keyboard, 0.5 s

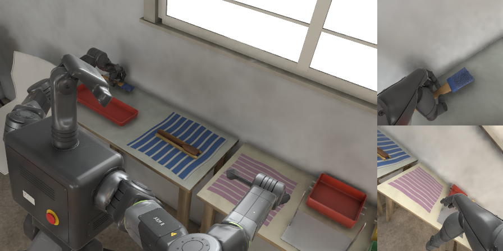R 276 817 612, 0 100 0, 58 0 82, 96, tips 15 -12 123, 21 106 124, 4 106 125, -13 107 122, -28 104 102. L -289 957 1441, 0 100 0, -52 0 -85, 8, tips 18 -31 107, 18 -62 107, 7 -45 63, -10 -43 56, -22 -42 51. Base. Camera 1757, 4 64 77, 100 -7 0

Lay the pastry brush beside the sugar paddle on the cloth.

L> a1 r16 s2 x8
